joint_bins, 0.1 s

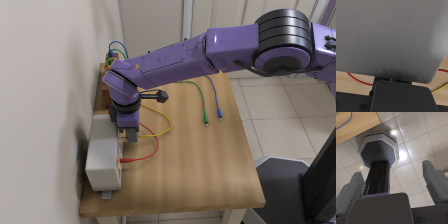R joints 170 50 47 113 2 -122 90, 360 -224 371, 0 0 -100, 0 -100 0, 94. L joints 114 11 16 58 -3 -70 40, 641 262 41, 0 0 -100, 23 -97 0, 10. Torso joints 754. Base. Camera 458 742 693, 11 -66 -74, -99 -17 0

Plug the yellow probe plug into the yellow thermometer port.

128 128 128 128 128 128 128 255 126 127 129 124 129 125 128 0 128 128 128 128
